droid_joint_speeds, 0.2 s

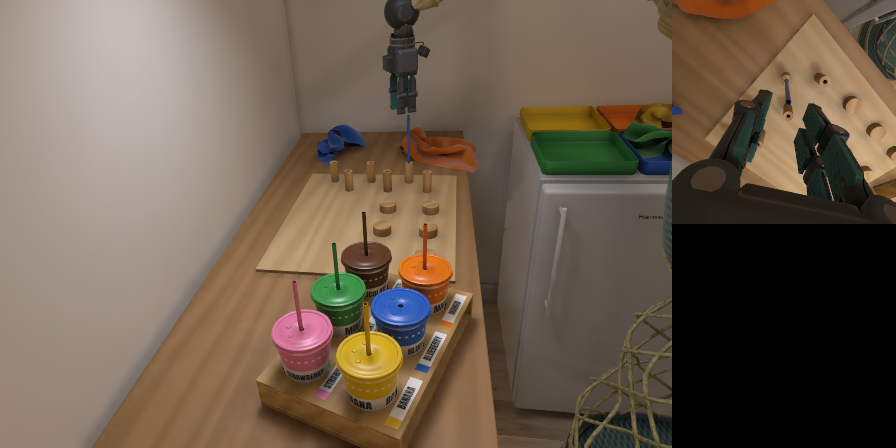R joints 150 44 11 102 -53 -60 -9, 703 -467 1042, 0 0 -100, -47 88 0, 37. Torso joints 635. Camera 555 854 1438, 23 -84 -49, -97 -22 -8

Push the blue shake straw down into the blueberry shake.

[-0.06, 0.00, -0.02, 0.02, -0.03, 0.09, 0.02, 0.74, 0.000]
